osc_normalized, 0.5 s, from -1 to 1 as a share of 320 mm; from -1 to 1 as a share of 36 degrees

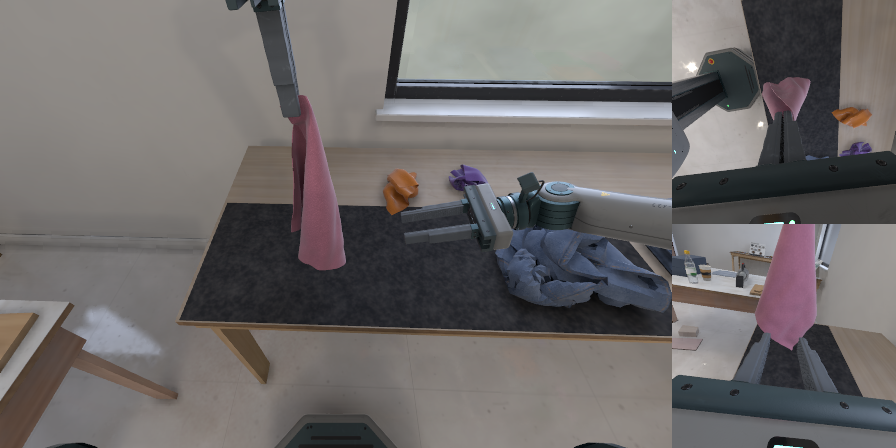R 496 -147 214, 3 96 -26, 100 -3 0, 44. L 502 59 462, -1 -9 -100, 100 -3 0, 2. Base. Head 0 49. Camera 133 -2 640, 66 0 -75, 0 -100 0

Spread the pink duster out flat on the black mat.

[0.000, 0.006, 0.000, 0.000, 0.000, 0.000, 0.32, -0.002, 0.008, 0.001, 0.000, 0.000, 0.000, 1.00, 0.000, 0.000, 0.000, 0.000, 0.000]
